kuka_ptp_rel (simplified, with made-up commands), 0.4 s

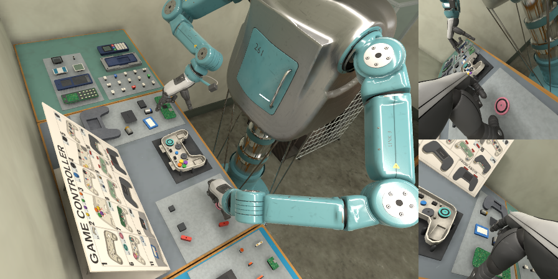R joints 41 42 -83 134 5 -102 100, 329 -161 68, 0 1 -100, 95 -31 0, 72, tips 15 -12 123, 15 105 124, 6 44 74. L joints 44 54 -69 96 96 -53 -68, 370 211 19, 0 0 -100, 4 100 0, 26, tips 16 -19 106, 16 -75 107, 6 -43 74. Torso joints 407. Base. Camera 687 462 756, -44 -49 -76, -84 52 15

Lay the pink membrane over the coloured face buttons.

L: PTP_REL {A1 -2.65, A2 0.38, A3 -0.58, A4 0.57, A5 -1.32, A6 2.78, A7 -0.23}
L: GRIP(25.6)
